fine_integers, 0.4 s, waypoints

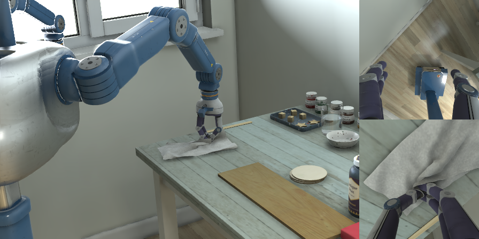R 631 -345 22, 1 5 -100, 5 100 5, 0, tips 0 -3 146, 12 5 147, -12 5 147. L 659 225 187, 0 0 -100, 0 -100 0, 126, tips 0 75 145, 12 -74 147, -12 -74 147. Camera -1117 -874 759, 88 32 -34, 31 -95 -8
63116,-34495,2205,849,31348,828,0,0,-274,14610,1151,549,14710,-1152,517,14744,65902,22519,18653,-31400,-16,38,12610,0,7515,14544,1151,-7409,14653,-1152,-7409,14653

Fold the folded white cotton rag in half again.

63668,-33434,2118,3577,31173,427,304,0,-1374,14454,1152,1455,14554,-1151,1419,14589,65921,22527,18652,-31401,-16,9,12610,0,7515,14544,1152,-7409,14653,-1151,-7409,14653
